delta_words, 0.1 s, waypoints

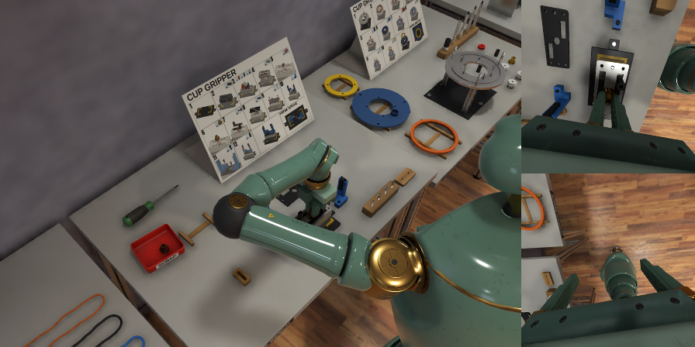R 756 952 880, 0 100 0, 82 0 -57, 110. L 136 1078 785, 0 100 -1, 65 -1 -76, 12. Base. Camera 1184, 0 76 65, 100 0 0

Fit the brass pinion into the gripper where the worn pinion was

R away 1 tipaway 0 L down 3 tipaway 0 close 12 B500500501
